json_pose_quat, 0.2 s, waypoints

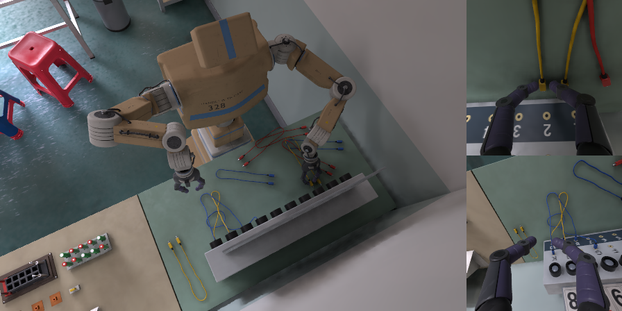R 370 -299 1083, 20 -5 -98, 26 97 0, 25, tips 0 -21 146, 0 21 146. L 517 228 817, 50 -3 -87, 6 100 0, 17, tips 0 17 146, 0 -17 147. Base. Camera 663 -278 2144, -31 16 -94, 45 89 1
{"right": {"position": [0.370, -0.299, 1.083], "rotation": [0.103, 0.129, 0.986, -0.013], "gripper": 0.025, "thumb": [0.000, -0.021, 0.146], "index": [0.000, 0.021, 0.146]}, "left": {"position": [0.517, 0.228, 0.817], "rotation": [0.257, 0.027, 0.966, -0.007], "gripper": 0.017, "thumb": [0.000, 0.017, 0.146], "index": [0.000, -0.017, 0.147]}, "base": [0.000, 0.000, 0.000]}

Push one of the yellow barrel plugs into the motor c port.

{"right": {"thumb": [0.000, -0.022, 0.146]}, "left": {"gripper": 0.009, "thumb": [0.000, 0.012, 0.146], "index": [0.000, -0.012, 0.147]}}
